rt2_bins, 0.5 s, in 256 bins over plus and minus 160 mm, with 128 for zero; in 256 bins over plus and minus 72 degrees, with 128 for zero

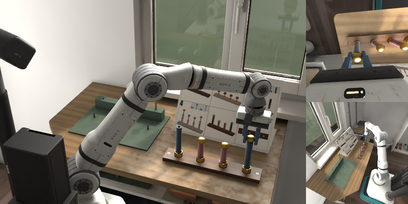R 393 -507 164, 0 0 -100, 1 100 0, 29. Base. Camera -860 -609 1038, 81 31 -51, 35 -94 -1

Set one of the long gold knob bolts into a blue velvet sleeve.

0 128 128 128 128 128 108 199 128 128 128
